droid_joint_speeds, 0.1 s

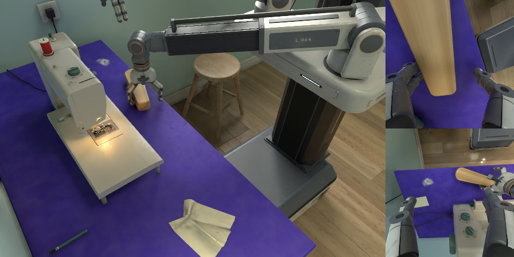R joints 38 105 191 0 -106 -128, 517 -530 292, 0 0 -100, 0 100 0, 126, tips 0 -75 146, 12 74 147, -12 74 147. L joints -44 81 271 0 -81 15, 539 -307 24, 0 1 -100, -87 49 0, 91, tips 0 54 146, 12 -55 146, -12 -53 146. Torso joints 605. Camera 963 535 826, -43 -55 -72, -80 61 1

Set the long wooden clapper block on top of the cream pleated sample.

[0.00, 0.00, 0.000, 0.00, 0.00, 0.00, 0.00, 0.000, 0.000, 0.000, 0.000, 0.000, 0.000, 0.000, 0.000, 0.000, 0.00, 0.00, -0.008, 0.04, 0.04, -0.01, 0.29, 0.000, 0.000, 0.000, 0.000, 0.000, 0.000, 0.000, 0.000, 0.000, 0.000]
